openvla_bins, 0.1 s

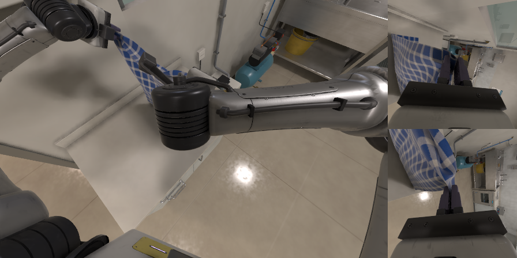R 11 -99 324, 14 -46 88, 44 -76 -47, 3. L -274 -331 436, 14 -47 87, 44 -76 -48, 13. Base. Head 18 64. Camera 697, 0 -44 -90

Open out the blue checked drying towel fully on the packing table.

120 142 138 122 125 130 0 121 142 138 122 125 130 18 128 128 128 128 128
